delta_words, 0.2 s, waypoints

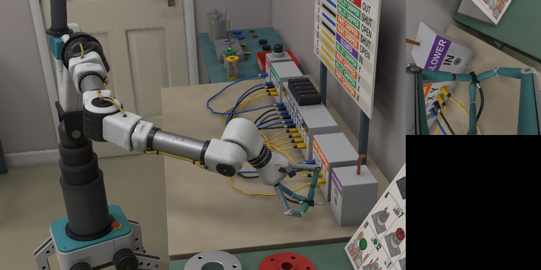R 234 838 1222, 64 77 6, -76 64 -8, 12, tips 0 -9 165, 11 8 165, -13 5 167. Base. Camera 877, -3 45 89, 100 6 0

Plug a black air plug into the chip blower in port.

R right 11 down 6 away 1 tipaway 0 close 11t500500500i487495494m516499491 B500500500
